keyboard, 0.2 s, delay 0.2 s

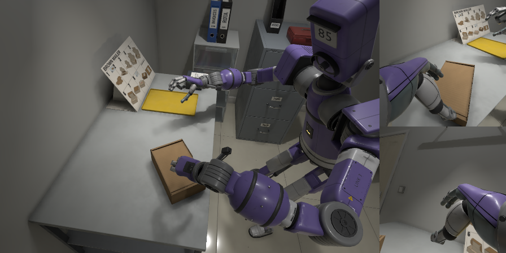R -33 590 798, -67 52 -53, -63 -78 3, 70, tips 15 4 124, 23 89 126, 6 90 125, -10 40 66. L 35 630 411, 17 91 39, 91 0 -41, 85, tips 15 3 124, 21 -97 126, 4 -97 125, -13 -97 121. Base. Camera 805, 3 71 70, 100 -4 0

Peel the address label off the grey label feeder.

R> d20 f18 w63 e6 j1
